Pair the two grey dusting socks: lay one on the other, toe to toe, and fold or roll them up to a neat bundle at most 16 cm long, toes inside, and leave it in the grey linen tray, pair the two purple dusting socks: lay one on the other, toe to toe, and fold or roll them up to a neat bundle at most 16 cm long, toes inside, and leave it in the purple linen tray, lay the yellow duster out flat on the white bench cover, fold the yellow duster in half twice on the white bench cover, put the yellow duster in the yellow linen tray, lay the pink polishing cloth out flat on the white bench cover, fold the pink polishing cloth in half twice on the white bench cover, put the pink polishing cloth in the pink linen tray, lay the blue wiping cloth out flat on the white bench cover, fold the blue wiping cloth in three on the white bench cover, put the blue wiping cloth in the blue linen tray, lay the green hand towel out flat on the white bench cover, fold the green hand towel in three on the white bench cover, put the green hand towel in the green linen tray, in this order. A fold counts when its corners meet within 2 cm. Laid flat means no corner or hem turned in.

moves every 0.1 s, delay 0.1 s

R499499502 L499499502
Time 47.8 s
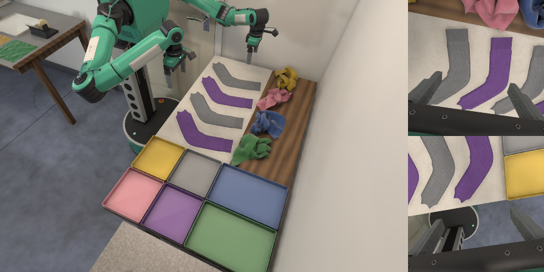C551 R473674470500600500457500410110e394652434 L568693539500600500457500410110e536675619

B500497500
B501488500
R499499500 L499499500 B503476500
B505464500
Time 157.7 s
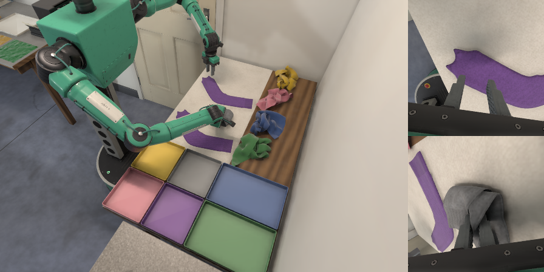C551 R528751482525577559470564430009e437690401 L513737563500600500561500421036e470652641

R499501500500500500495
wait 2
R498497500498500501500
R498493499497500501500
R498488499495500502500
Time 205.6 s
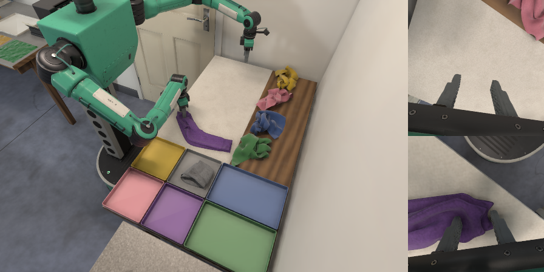C551 R473754493503600492465508593048e439693410 L564707558499600500491499400050e494643620

R500500497499500499486
R500500496
R500500496498500499490
R501499495498500499500
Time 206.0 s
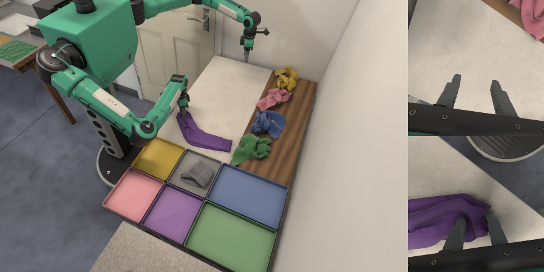C551 R473754492504600491465510593025e439693410 L564707558499600500491499400050e494643620

R501499496497500499495
R501500495497500499500
R500500496496500499494
R500499496495500498500
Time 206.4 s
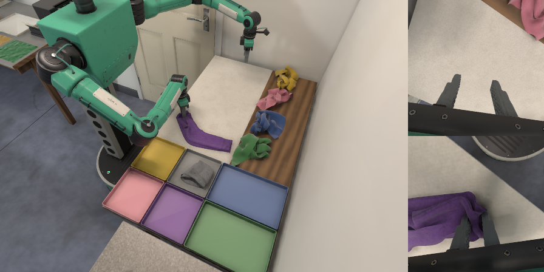C551 R474754490505599486465515592013e440691410 L564707558499600500491499400050e494643620

R500500496495500498496
R500500496494500497500
R500499496494500497500
hold
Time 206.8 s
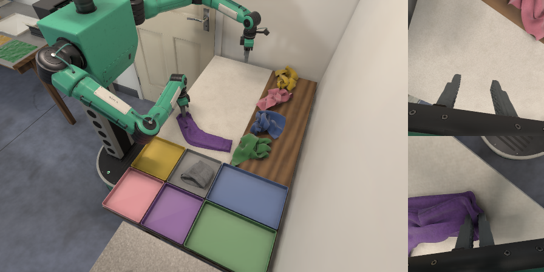C551 R475754489509597478466524591009e442690413 L564707559499600500491499400050e494643620

hold
hold
R498500499499500500495
hold
hold
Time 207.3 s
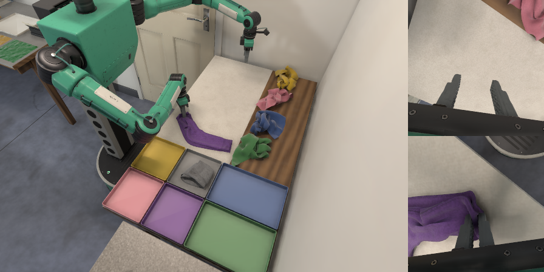C551 R475754488509597477466525590005e442690413 L564707558499600500491499400050e494643620

R499500500
hold
hold
R500494498503500501500
R501489495505500502500
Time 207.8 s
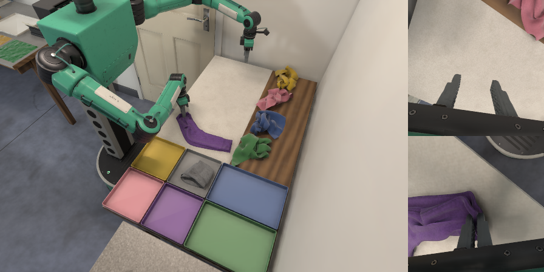C551 R475753488509597477465524591005e442690412 L564707558499600500491499400050e494643620

R501485493507500502500
R501484492507500503500
R502481490508500503500
R503480488509500503500
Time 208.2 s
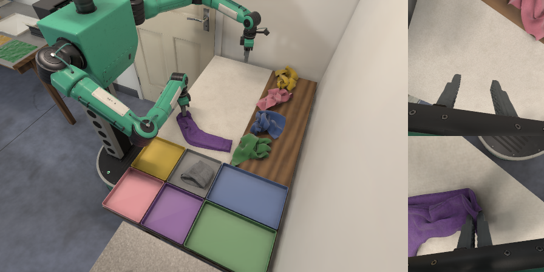C551 R476747485505599487465514593005e440688405 L564707558499600500491499400050e494643620

R504480486510500503500
R504482485511500504500
R505484483511500505500
R506487482511500505500
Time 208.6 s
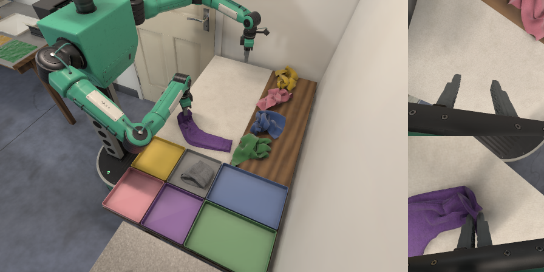C551 R478739479499600502465497594005e436685395 L564707558499600500491499400050e494643620

R507492480511500504500
R507496478512500504500
R506501478512500504500
R506505479512500504500
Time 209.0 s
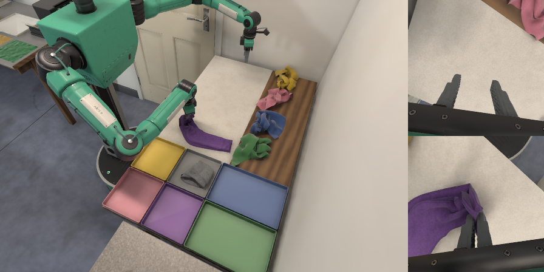C551 R482738470493598519465480592005e429686386 L564707558499600500491499400050e494643620

R506510482511500504500
R505513483511500504500
R504515485510500504500
R503515487509500503500
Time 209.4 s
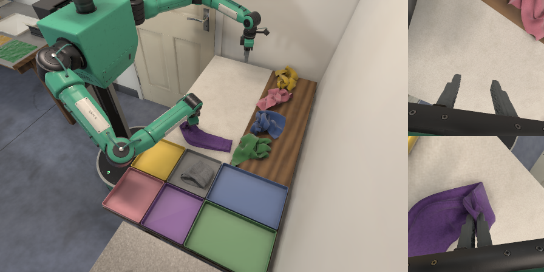C551 R484742464488594532467465588005e423688383 L564707558499600500491499400050e494643620

R503515489508500503500
R502514491508501502500
R501512494507500502500
R500510496506500502500
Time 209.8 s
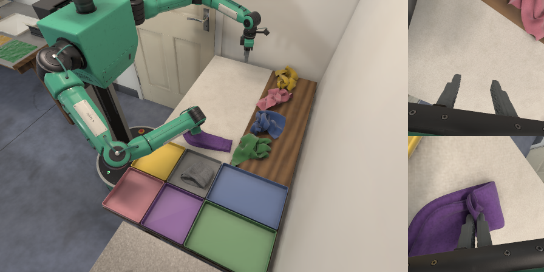C551 R485748460484589543469454583005e419692382 L564707558499600500491499400050e494643620

R500506498
hold
hold
hold
R498499499500500500514
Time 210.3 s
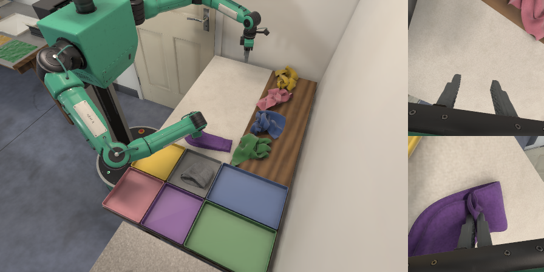C551 R486751459482587547470450581005e418694382 L564707558499600500491499400050e494643620

R499499499500500500507
hold
R499499500
R498499500500500500512
hold
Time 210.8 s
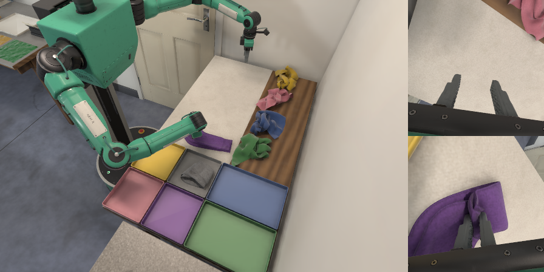C551 R486751459482587547470450581012e418694382 L564707558499600500491499400050e494643620

hold
hold
R499499499500500500503
R500496498
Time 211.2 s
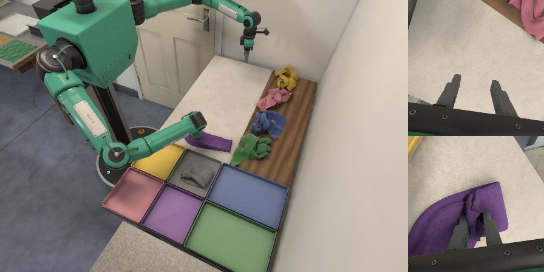C551 R486751459482587547470450581024e418694382 L564707558499600500491499400050e494643620

R501492496500500500503
R502489496
R501486496499500499500
R500484497496500498500
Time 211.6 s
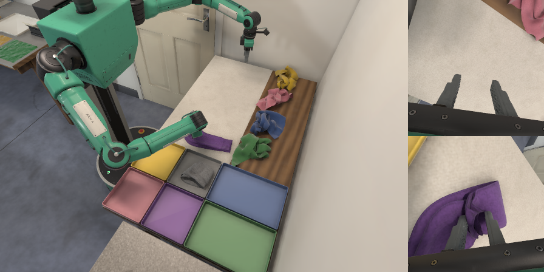C551 R486748458482587547470450581030e418693381 L564707558499600500491499400050e494643620

R499483498493500497505
R498484503489500496500
R496486507486500495503
R494489512485500494500
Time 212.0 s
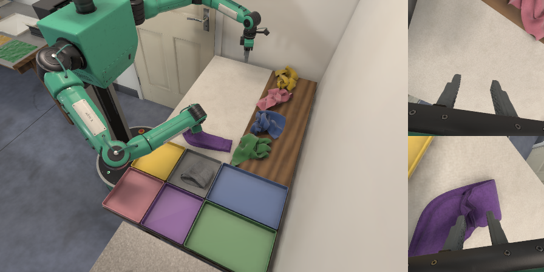C551 R486742458486591538468459586035e420688380 L564707558499600500491499400050e494643620

R493493514484500494500
R493497516484500494500
R493500515485500494505
R494503514486500495500
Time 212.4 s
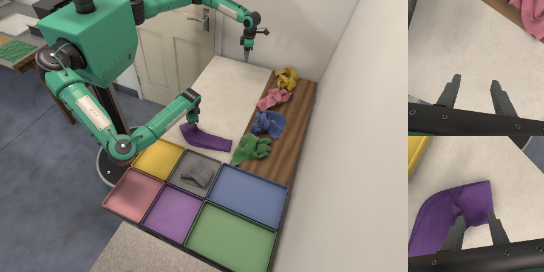C551 R484739463494598516466483592038e427684383 L564707559499600500491499400050e494643620

R495504512487500495503
R495505510488500495500
R495505509489499496500
R496505507491499497500
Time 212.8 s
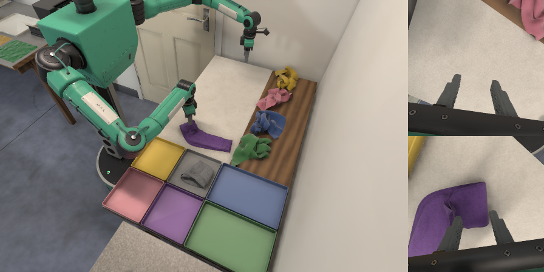C551 R483741469502600497465503594046e434683390 L564707558499600500491499400050e494643620

R497504505493500497500
hold
R498500501499500500505
hold
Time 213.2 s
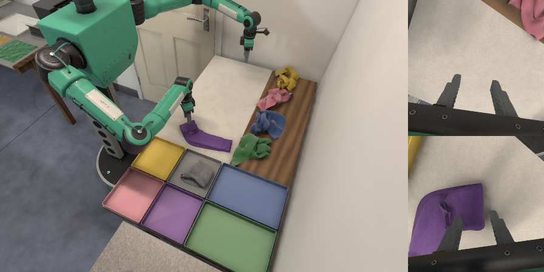C551 R482743471505599487465514593046e437683395 L564707558499600500491499400050e494643620

hold
R499499500500500500497
hold
hold
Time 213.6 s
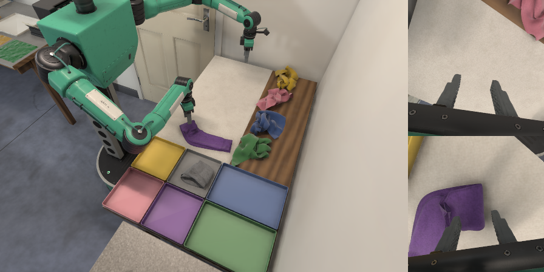C551 R482743471505599487465514593047e438683395 L564707558499600500491499400050e494643620

R498500499
hold
hold
R498500499
hold
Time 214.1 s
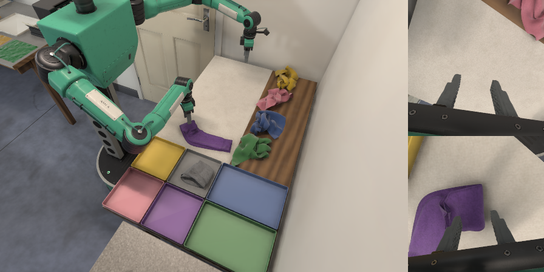C551 R482743471505599487465514593048e438683395 L564707558499600500491499400050e494643620

hold
R499500499500500500503
R498505498500499499500
R497510498499499499495
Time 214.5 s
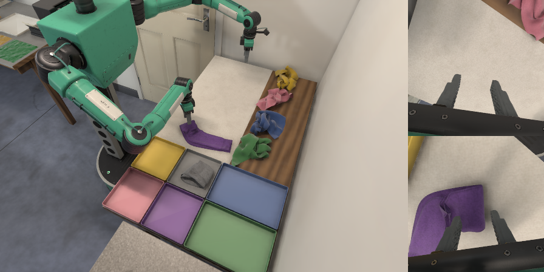C551 R481744471505599487465514592051e437683395 L564707558499600500491499400050e494643620

R496515498498498499500
R497518498498498499500
R497518498498498499500
R498514499499499499493
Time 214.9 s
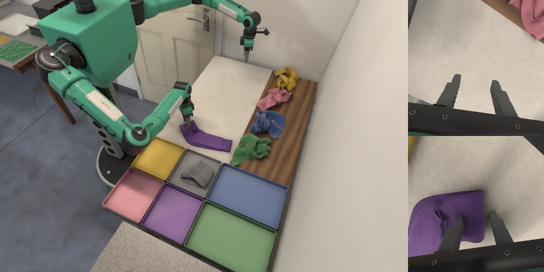C551 R480751470507599484462517591044e436686396 L564707558499600500491499400050e494643620

R499508498499499499500
R500503497498500499493
R500501496496500499500
R500500495495500498490
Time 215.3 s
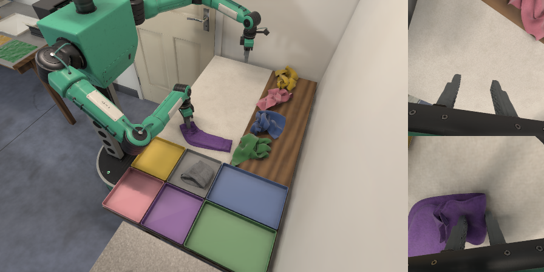C551 R481753469508598481462521590030e437686397 L564707558499600500491499400050e494643620

R500500495495500498500
R500501496494500498496
R501501495493500497500
R501500495492500496493
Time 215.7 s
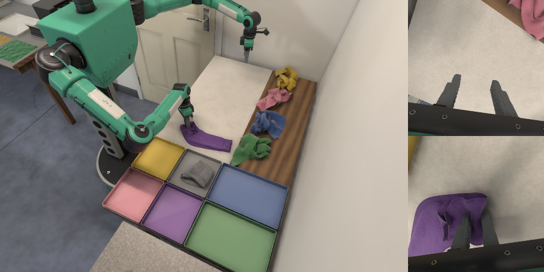C551 R481753468512595472463530588017e438685399 L564707559499600500491499400050e494643620

R500500495492500496500
R500500495492501497497
R500500496
R500500496498500499500
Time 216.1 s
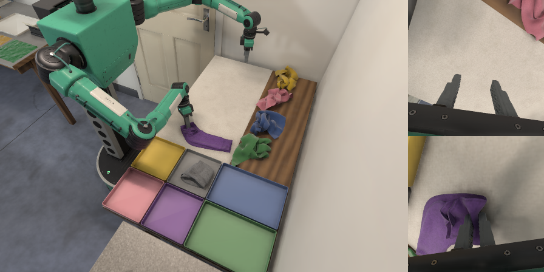C551 R482753466516592463465540585010e440684401 L564707559499600500491499400050e494643620

hold
R499500497500500500495
R499500498500500500495
hold
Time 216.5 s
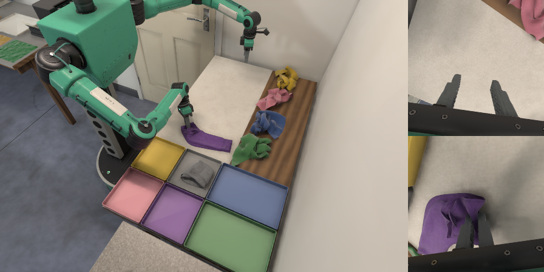C551 R482753466516591463464541584008e440684401 L564707558499600500491499400050e494643620

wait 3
R500496498501499502500
R501492497503497504500
R503489496504495504500
R504487495504494505500
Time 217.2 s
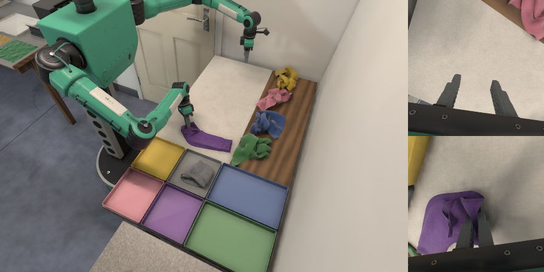C551 R482751465515592465461538584008e440683400 L564707558499600500491499400050e494643620

R504486495505493505500
R505485496505492506500
R506485495506492506500
R508484493506491507500
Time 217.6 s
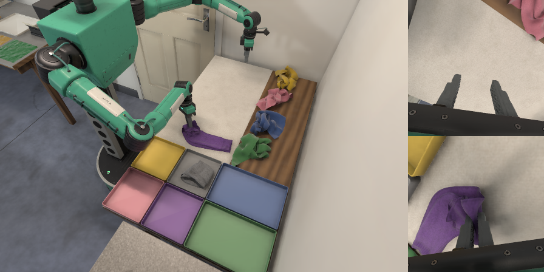C551 R485746464511596472450529582008e440679396 L564707558499600500491499400050e494643620

R509485491507491507500
R510485492507490507500
R511487491507490508500
R511489491507490508500
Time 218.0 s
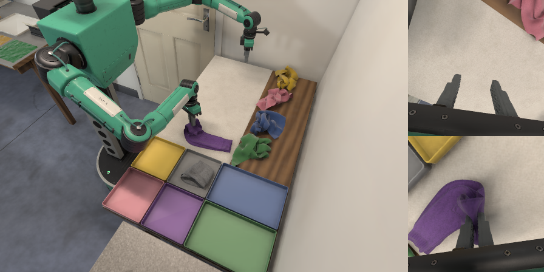C551 R489740461504598482438516576008e439674391 L564707558499600500491499400050e494643620

R512491490507490508500
R512494489507489508500
R513497489508489509500
R513499489508489509500
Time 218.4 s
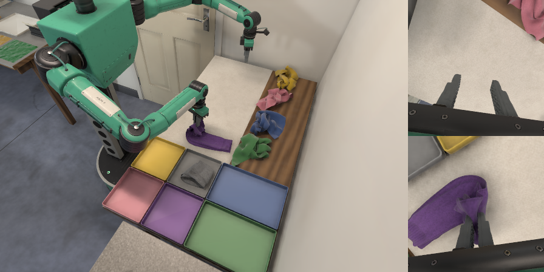C551 R494737457493599492426500567007e439671389 L564707558499600500491499400050e494643620

R513501489507489508500
R512503489507489508500
R511506490507490508500
R510509491507490507500
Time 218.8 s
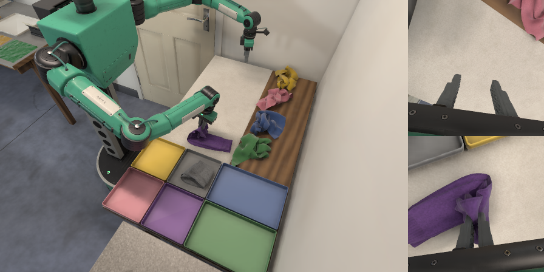C551 R500737452481598501417484553007e441671391 L564707558499600500491499400050e494643620

R508511492507491507500
R507511493506491507500
R506511494505491506500
R506511495505492505500
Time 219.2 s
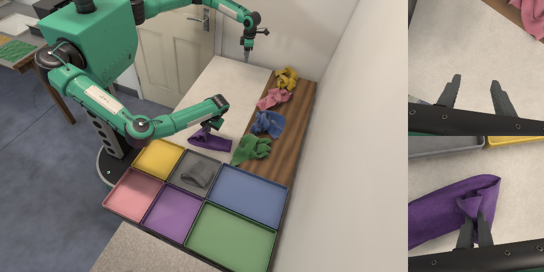C551 R504742449470595507413470540007e443673396 L564707558499600500491500400050e494643620

R505511495505493505500
R504510496505493505500
R502510496504494504500
R500509497503495504500
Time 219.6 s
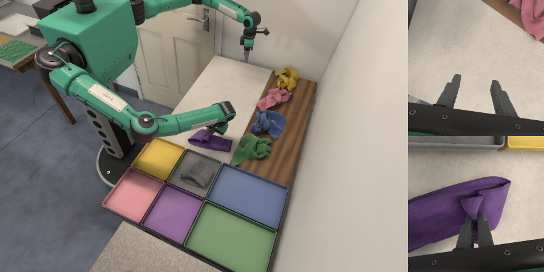C551 R507747447461591510413459526007e446675404 L564707558499600500491500400050e494643620

R499505498
hold
R499500499
hold
R499500500500499500507
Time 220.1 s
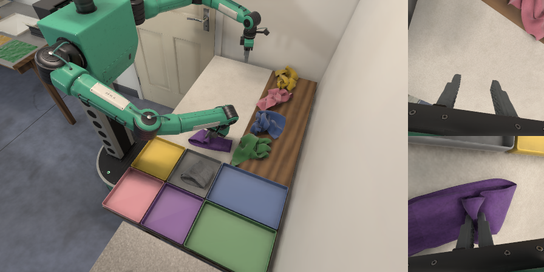C551 R508749446458590511413456523007e447676406 L564707558499600500491499400050e494643620

hold
hold
R498499500500500500497
hold
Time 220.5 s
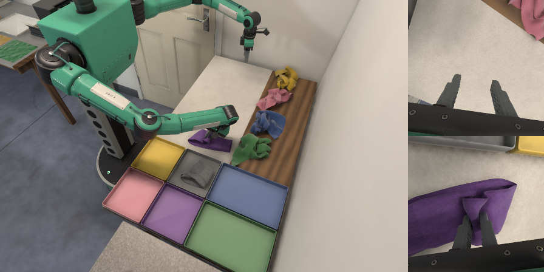C551 R508750446457590511413456522014e447676406 L564707558499600500491499400050e494643620

hold
R499499499500500500516
hold
hold
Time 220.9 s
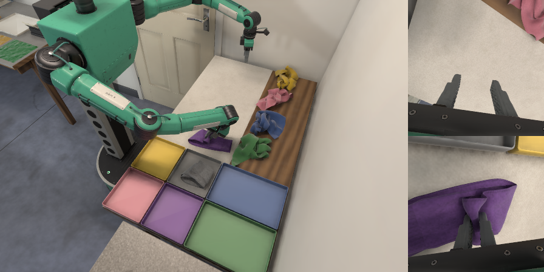C551 R508750446457590511413456522012e447676407 L564707558499600500491499400050e494643620

R498499500
hold
hold
hold
hold
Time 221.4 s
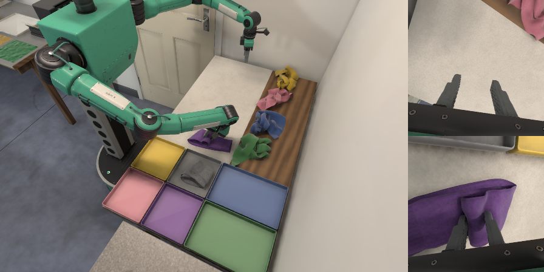C551 R508750446457590511413456522028e447676406 L564707558499600500491499400050e494643620

R499498500500500499503
R501495499
R504491498
R508488497500500497500
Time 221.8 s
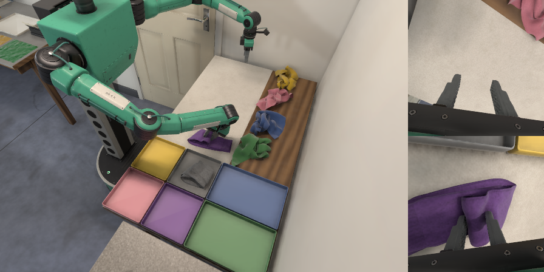C551 R508749446458590510413457522031e447675406 L564707558499600500491499400050e494643620

R511487496499500494505
R514489494498500492500
R518491492497500491500
R522494490497500490500
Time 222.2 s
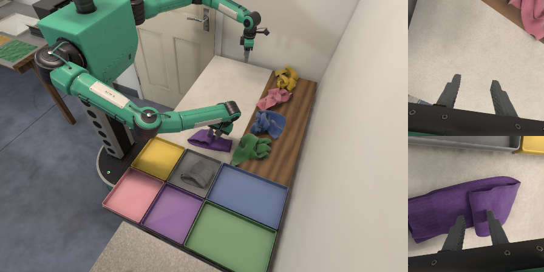C551 R514744444466593509409465523036e448672405 L564707558499600500491499400050e494643620

R523497490498500489505
R523500490498500489500
R522501490497500489500
R520502491497500490500
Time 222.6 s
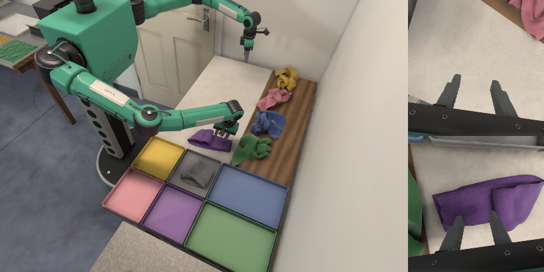C551 R524744440480598505405479524041e449669405 L564707558499600500491499400050e494643620

R517503493498500491505
R513503495499500493500
R510502496499500494500
R506501496
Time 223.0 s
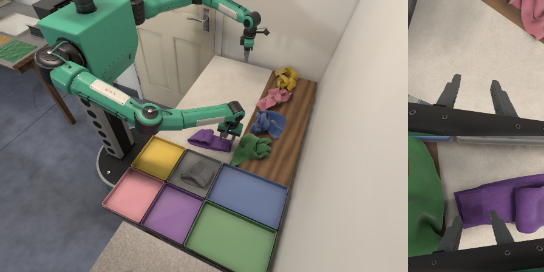C551 R532745438491600503403491524046e450669406 L564707558499600500491499400050e494643620

hold
hold
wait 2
R498498500
R498498501
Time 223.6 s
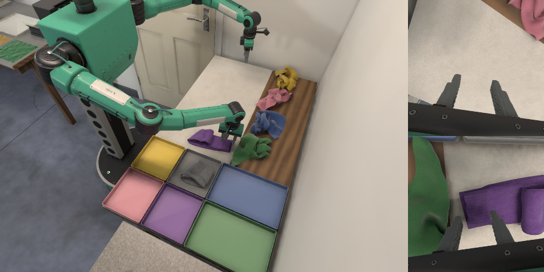C551 R533745437493600502403493524046e450669406 L564707558499600500491499400050e494643620

hold
hold
hold
R500503499
R502509498
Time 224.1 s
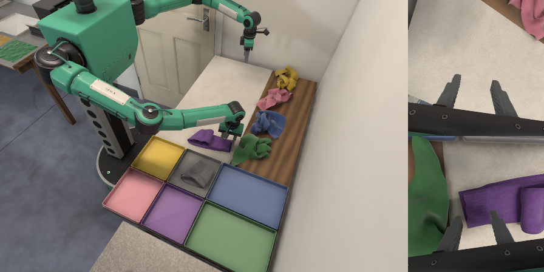C551 R533745437493600502403493524046e450669406 L564707558499600500491499400050e494643620

R503514498500500501500
R503515497
R501514499
R499512498500500500494
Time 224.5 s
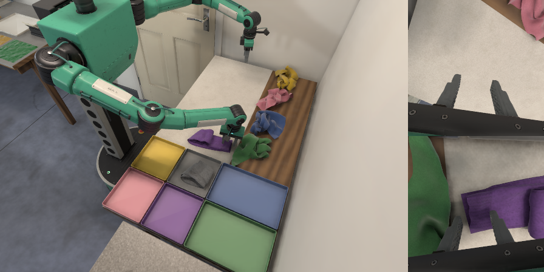C551 R535751437492600502403492524046e451671412 L564707558499600500491499400050e494643620

R497506500
R496501500500500501493
R495499500500500502500
R494499501501500502493
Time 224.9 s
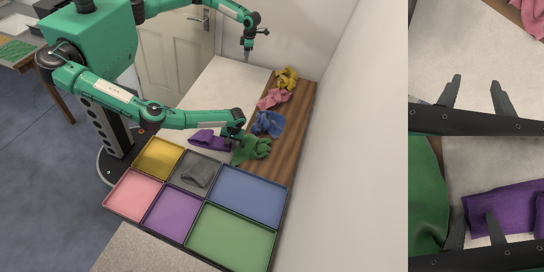C551 R534754437491600502404490524033e452673414 L564707558499600500491499400050e494643620

R494499501501500502500
R494499501501500502493
R494499501501500503500
R495499500501500504494
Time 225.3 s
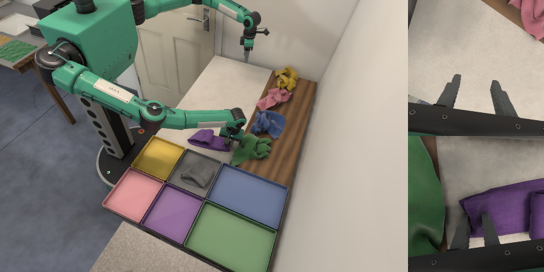C551 R533754437488599503404487524019e452673414 L564707558499600500491499400050e494643620

R495499501501500504500
R495499501501500504496
R494499500501500505500
R495498500501500504500
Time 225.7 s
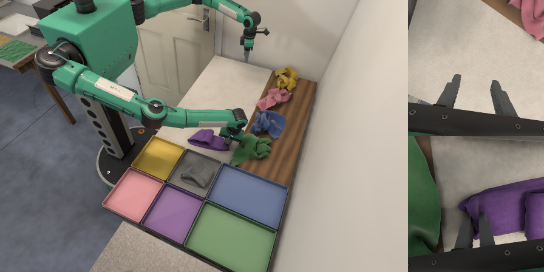C551 R531754437482598505405481524010e453673418 L564707559499600500491499400050e494643620

hold
R497498500500500500497
hold
hold
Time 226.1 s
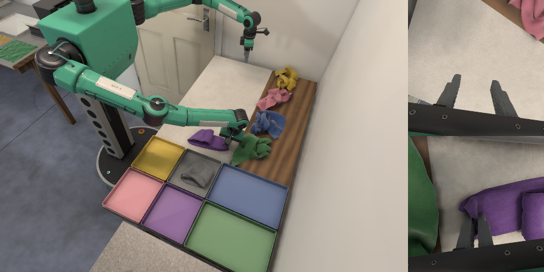C551 R530754438478597506406477524007e454672420 L564707558499600500491499400050e494643620

hold
hold
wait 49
R496495500499500498500
R494490501499500496500
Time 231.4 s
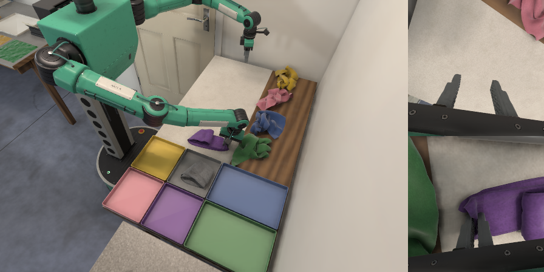C551 R530754438478598505405478524007e454672420 L564707558499600500491499400050e494643620

R492486501499501494500
R492484501498501493500
R491482502498501492500
R490482503498500492500
